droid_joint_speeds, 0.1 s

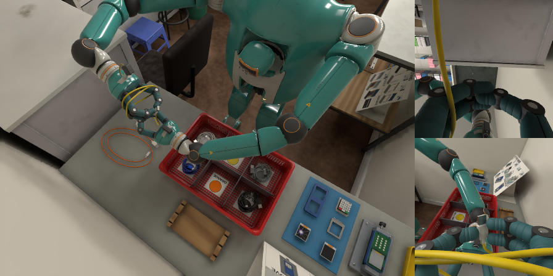R joints 72 67 -52 84 142 -67 8, 510 -141 1112, 0 88 -47, 97 12 23, 9, tips 0 -15 128, 12 11 131, -12 12 131. L joints 76 12 -78 50 18 43 -36, 509 -242 1010, 0 -99 14, 100 0 1, 0, tips 0 -1 125, 12 4 128, -12 4 128. Torso joints 487. Base. Camera 707 174 1620, -37 -26 -89, -56 83 -1

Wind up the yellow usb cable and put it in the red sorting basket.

[0.00, 0.00, 0.00, 0.00, 0.00, 0.00, 0.00, 1.00, 0.000, 0.000, 0.000, 0.000, 0.000, 0.000, 0.000, 0.000, 0.000, 0.00, 0.00, 0.00, 0.00, 0.00, 0.00, 0.00, 1.00, 0.000, 0.000, 0.000, 0.000, 0.000, 0.000, 0.000, 0.000, 0.000, 0.000, 0.000, 0.000, 0.00]
